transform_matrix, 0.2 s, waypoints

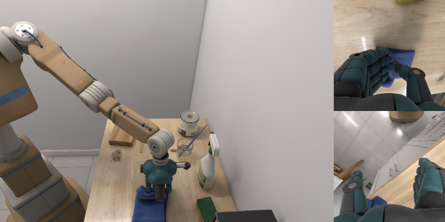R 660 -242 1108, 0 0 -100, 0 100 0, 156, tips 0 -96 181, 43 93 184, 14 93 184, -14 93 184, -43 93 184. L 704 318 968, 10 -10 -99, 71 -69 14, 0, tips 0 12 177, 43 -14 183, 14 -14 183, -14 -14 183, -43 -14 183. Camera 982 -21 1757, -48 61 -63, 75 65 6
right matrix: -1.000 -0.001 -0.002 0.660 -0.001 1.000 -0.003 -0.242 0.002 -0.003 -1.000 1.108; gripper: 0.156; thumb: 0.000 -0.096 0.181; index: 0.043 0.093 0.184; middle: 0.014 0.093 0.184; ring: -0.014 0.093 0.184; little: -0.043 0.093 0.184
left matrix: 0.699 0.708 0.097 0.704 0.715 -0.692 -0.100 0.318 -0.003 0.139 -0.990 0.968; gripper: 0.000; thumb: 0.000 0.012 0.177; index: 0.043 -0.014 0.183; middle: 0.014 -0.014 0.183; ring: -0.014 -0.014 0.183; little: -0.043 -0.014 0.183

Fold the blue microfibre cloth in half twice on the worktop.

right matrix: -1.000 0.000 -0.001 0.660 0.000 1.000 -0.002 -0.241 0.001 -0.002 -1.000 1.108
left matrix: 0.700 0.702 0.136 0.711 0.715 -0.687 -0.132 0.307 0.001 0.189 -0.982 0.977; thumb: 0.000 0.000 0.171; index: 0.043 -0.008 0.180; middle: 0.014 -0.008 0.180; ring: -0.014 -0.008 0.180; little: -0.043 -0.008 0.180
